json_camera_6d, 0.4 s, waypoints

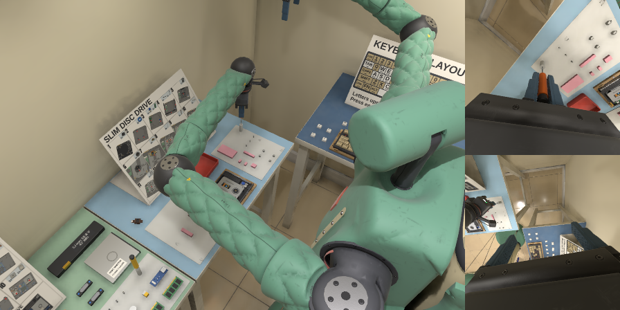R 212 -531 1395, 0 63 78, 44 -70 57, 110. L 35 -167 1508, 0 63 78, -5 78 -63, 16. Camera 1978, 0 -63 -78
{"right": {"position": [0.212, -0.531, 1.395], "rotation": [-0.899, -0.343, 0.272, 0.438, -0.699, 0.566], "gripper": 0.110}, "left": {"position": [0.035, -0.167, 1.508], "rotation": [0.999, 0.040, -0.027, -0.048, 0.776, -0.629], "gripper": 0.016}}

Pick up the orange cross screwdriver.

{"right": {"position": [0.211, -0.531, 1.395], "rotation": [-0.899, -0.342, 0.272, 0.437, -0.699, 0.566], "gripper": 0.110}, "left": {"position": [0.034, -0.178, 1.494], "rotation": [0.999, 0.040, -0.026, -0.047, 0.777, -0.628], "gripper": 0.009}}
